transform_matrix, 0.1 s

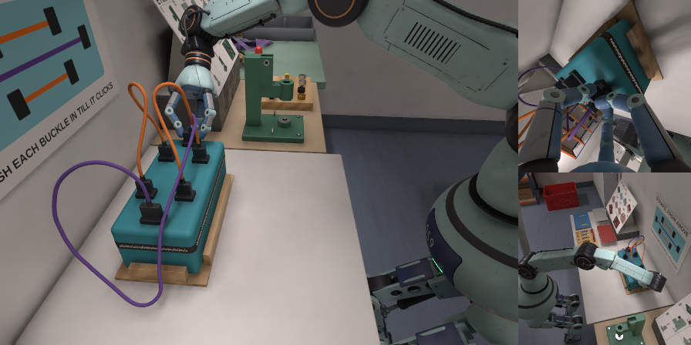R 573 -142 139, 2 67 -74, -91 -30 -29, 20, tips 0 -22 145, -6 -4 132, -17 17 146. Base. Camera 374 465 499, 6 -79 -61, -100 -7 0
matrix: 0.418 -0.908 0.019 0.573 -0.678 -0.298 0.671 -0.142 -0.604 -0.294 -0.741 0.139; gripper: 0.020; thumb: 0.000 -0.022 0.145; index: -0.006 -0.004 0.132; middle: -0.017 0.017 0.146
base: 0.000 0.000 0.000

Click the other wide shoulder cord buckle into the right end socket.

matrix: 0.421 -0.907 0.020 0.572 -0.678 -0.300 0.671 -0.143 -0.602 -0.296 -0.741 0.141; thumb: 0.000 -0.025 0.145; index: -0.003 -0.003 0.133; middle: -0.019 0.018 0.146
